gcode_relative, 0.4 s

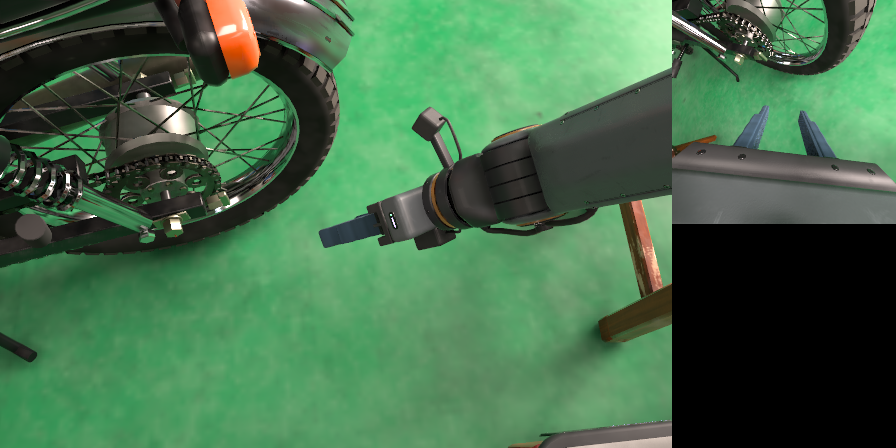R 577 492 341, 18 61 -77, 42 -75 -50, 56. Camera 314 511 988, 39 -1 -92, -10 -99 -4

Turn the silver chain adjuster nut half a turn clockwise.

G91 G1 X-19.8 Y42.2 Z-20.2 A8.9 B-6.7 C3.4 S41.8
